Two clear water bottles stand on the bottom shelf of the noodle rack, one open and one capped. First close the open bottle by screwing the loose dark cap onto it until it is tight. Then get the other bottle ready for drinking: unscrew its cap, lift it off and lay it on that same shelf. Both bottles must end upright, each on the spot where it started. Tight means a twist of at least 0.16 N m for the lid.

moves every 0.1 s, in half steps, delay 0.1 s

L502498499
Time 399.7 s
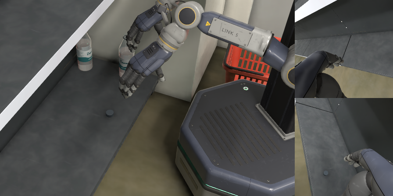C544 R508716542500600500408500460096t515488623i521606624m504606625r487607622l472604602e603646536 L504692467500600500592500540096t515512623i521394624m504394625r487393622l472396602e600655446

R502502499 L502502499
R502508499e500510500 L500510500e500510500
R503518500e502522499 L503520500e500522500
R501528502e500532500 L503528500e500532500
R500536500e500538500 L501536502e500538500
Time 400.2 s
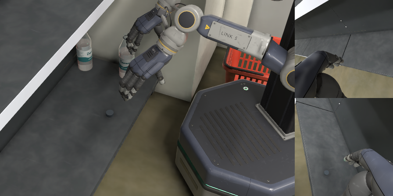C544 R508720542500600500408500460096t515488623i521606624m504606625r487607622l472604602e603650536 L504696467500600500592500540096t515512623i521394624m504394625r487393622l472396602e600659446

R502546499e500542500 L500544500e500542500
R502552499e498544501 L502552499e502542499
R502546499e498542501 L502548499e502542499
R500542500e500542500 L502544499e502542499
R501542502e500542500 L500540500e500542500
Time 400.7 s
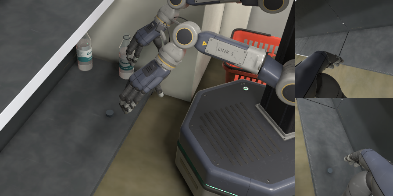C544 R508732542500600500408500460096t515488623i521606624m504606625r487607622l472604602e603660537 L504708467500600500592500540096t515512623i521394624m504394625r487393622l472396602e600668446

R501540502e500542500 L503540500e500542500
R500538500e502540499 L501536502e500542500
R502538499e500540500 L500538500e500540500
R502538499e500540500 L500538500e500540500
R502540499e500540500 L502540499e500540500
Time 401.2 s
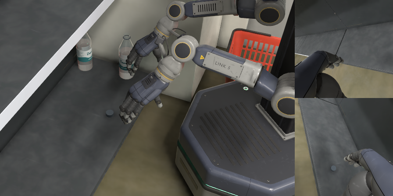C544 R508743542500600500408500460096t515488623i521606624m504606625r487607622l472604602e603671537 L504720467500600500592500540096t515512623i521394624m504394625r487393622l472396602e600680446

R500538500e500540500 L502538499e500540500
R500538500e500540500 L502538499e500540500
R501540502e500540500 L503540500e500540500
R501538502e500540500 L501538502e500540500
R500536500e500540500 L500536500e500540500
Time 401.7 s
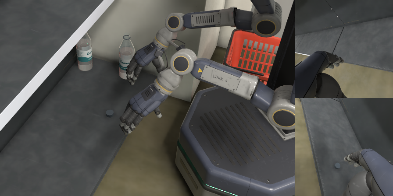C544 R508755542500600500408500461096t515488623i521606624m504606625r487607622l472604602e603682537 L504731467500600500592500540096t515512623i521394624m504394625r487393622l472396602e600691446

R502538499e500540500 L500538500e500540500
R502540499e500540500 L502540499e500540500
R500538500e500540500 L502540499e500540500
R500538500e500540500 L500538500e500540500
R500538500e500540500 L501538502e500540500
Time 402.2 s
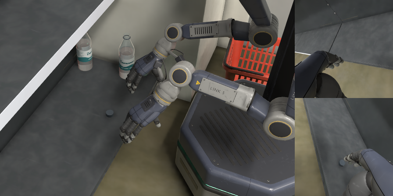C544 R508767542500600500408500460096t515488623i521606624m504606625r487607622l472604602e603695537 L504743466500600500592500540096t515512623i521394624m504394625r487393622l472396602e600704446

R502536499e502540499 L501534502e500540500
R502528499e504538499 L502528499e498540501
R501518502e503528500 L502518499e498530501
Re500512500
hold
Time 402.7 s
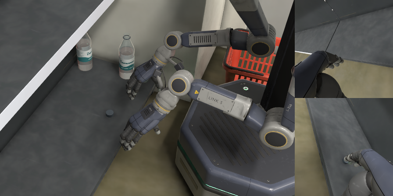C544 R508773542500600500408500460096t515488623i521606624m504606625r487607622l472604602e603703537 L504749466500600500592500540096t515512623i521394624m504394625r487393622l472396602e600712446

L500500500
hold
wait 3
Ri501500500m501500500r500484501l500495502
Ri502500500r500456492l502471507
Rm502500500r502437465l506442492
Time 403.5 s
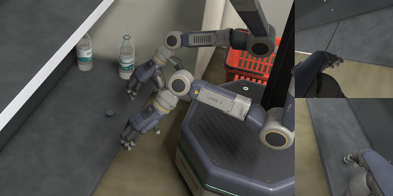C544 R508773542500600500408500460096t515488623i522605624m504606625r487598623l472601604e603703536 L504749467500600500592500540096t515512623i521394624m504394625r487393622l472396602e600712446

Ri502500500r503451448l507441464
Rr502477456l505465455
Rl501491465
Rr500500495l500500488
Rt500502501i500496501m500498500r500501496l501501494
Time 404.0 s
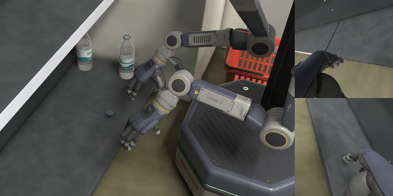C544 R508773542500600500408500460096t515488623i524605624m506606625r490540570l478539563e603703536 L504749467500600500592500540096t515512623i521394624m504394625r487393622l472396602e600712446

R493494497500510500500t500510501i500486501m500489500 L500498503507502503500
R483486497500522500500t500511501i500486501m500488500e499502481 L497496507515504504500
R466472497500534500500t500514501i500489500m500488500r500500499e488506472 L492492513523506506500
R447456494500544500500t500512500i500490500m500488500 L486486522529506506500
R432446494501550502500t500513500i500489500m500488500 L482482530533506509500
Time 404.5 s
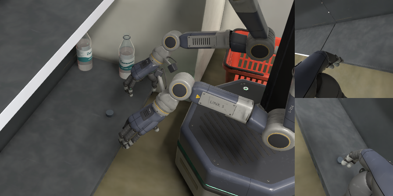C544 R501767541501600500401501484072t515503625i524588626m506591625r490540566l479539559e600705532 L502748470497599516593497536096t515512623i521394624m504394625r487393622l472396602e601712445

R427444493500552500500t500511500i500496500m500489500 L479478537534508510500
R422442494500554500500t500508500i500498500m500497500r500500499 L477476541534510510500
R422442496500554500500t499500500i500498500m500499500r501500500 L474474543536508509500
R428448495500554500500t500504500i500496500m500497500r500500499 L474476543536508509500
R435458494501552502500t501517498i499490499m500489498r500500498l500500498 L474476543536508509500
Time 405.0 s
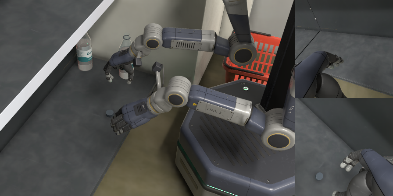C544 R480753539501600500406501533054t515513625i524581626m506582625r490540566l479539559e582711535 L495741483492587548596495527096t515512623i521394624m504394625r487393622l472396602e599712446

R451474496501544502500t500501500i500499500m500499500r499500500l500499500 L475478544536508509500
R469492497501534502500m500501500r500500501 L473478546536510509500
R487500499500520500500l500500501 L472476544536510509500
R497500500 L474476543536508509500
L476478542536508509500
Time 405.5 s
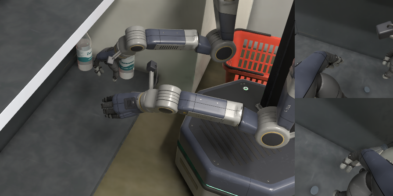C544 R472750539501600501418500557050t515514625i524579626m506579625r490540566l479539559e570713540 L487734496491566575599495516096t515512623i521394624m504394625r487393622l472396602e594711447

L478482542535508507500
L480484538533508509500
L481486533533508509500
L486490522529506506500
L491494511523504506500
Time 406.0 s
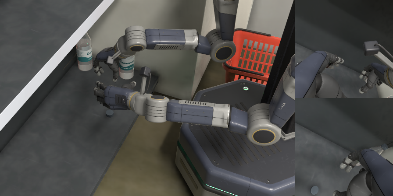C544 R472750539501600500417500556051t515514625i524579626m506579625r490540566l479539559e570713540 L482730506493542591600498508096t515512623i521394624m504394625r487393622l472396602e589710448

L496496505512502504500
hold
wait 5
L503498500
hold
hold
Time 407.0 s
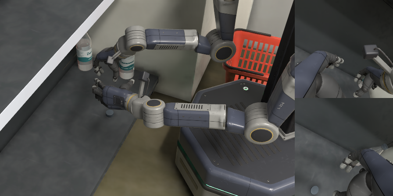C544 R472750539501600500417500556051t515514625i524579626m506579625r490540566l479539559e570713540 L481729507494535594600500507096t515512623i521394624m504394625r487393622l472396602e587710448

hold
R500500500 L502500499
R500510500e500510500 L502508499e500510503
R500524500e500526500 L500522500e500526503
R502536499e500538500 L500536500e498538501
R502544499e503542500 L500546500e498542501
R502550499e504542499 L502552499e498542501
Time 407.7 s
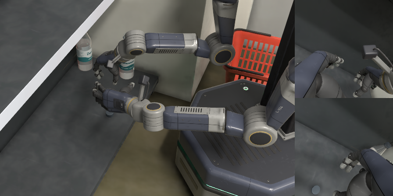C544 R472755539501600500417500556051t515514625i524579626m506579625r490540566l479539559e570718540 L481734507494535594600500507096t515512623i521394624m504394625r487393622l472396602e587714448

R500546500e503542500 L502546499e500542500
R500540500e500542500 L502538499e500542500
R500540500e500542500 L500540500e500542500
R502538499e501542502 L500540500e500542500
R500538500e501542502 L500540500e500542500
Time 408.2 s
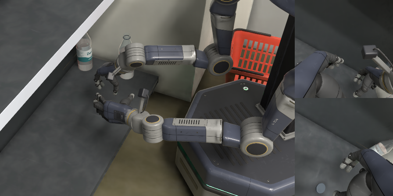C544 R472768539501600500417500556051t515514625i524579626m506579625r490540566l479539559e570729540 L481747507494535594600500507096t515512623i521394624m504394625r487393622l472396602e587726449

R501538502e500542500 L502538499e500542500
R500542500e502542499 L502540499e500542500
R500540500e500542500 L500540500e500542500
R502532499e498542501 L500534500e500542500
R500518500e498534501 L500520500e502534499
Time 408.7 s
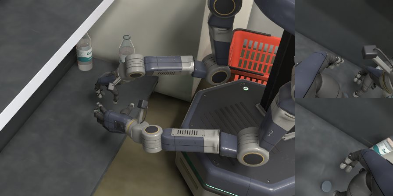C544 R472780539501600500417500556051t515514625i524579626m506579625r490540566l479539559e570741540 L481759507494535594600500507096t515512623i521394624m504394625r487393622l472396602e587738449

Re498516501
L502498499501500502500
hold
hold
L501500502
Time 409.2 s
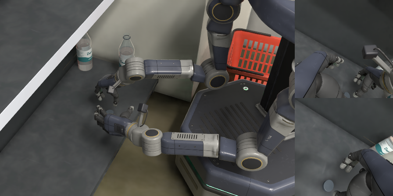C544 R472782539501600500417500556051t515514625i524579626m506579625r490540566l479539559e570745540 L481761507493534594600500507096t515512623i521394624m504394625r487393622l472396602e587742448

R502506499
R505524497
R507542495500500503500
R505550494
R505550497
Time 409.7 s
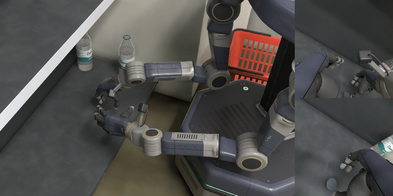C544 R473787538500600500417500556051t515514625i524579626m506579625r490540566l479539559e572745540 L481761507494534594600500507096t515512623i521394624m504394625r487393622l472396602e587742448

R503540500
R501528502
R500518500
R500512500
hold
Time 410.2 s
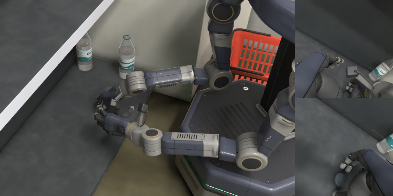C544 R473798538500600500417500556051t515514625i524579626m506579625r490540566l479539559e573745539 L481761507494534594600500507096t515512623i521394624m504394625r487393622l472396602e587742448

R500500500500502500500
hold
hold
Rt501507500i500495500m500495500
hold
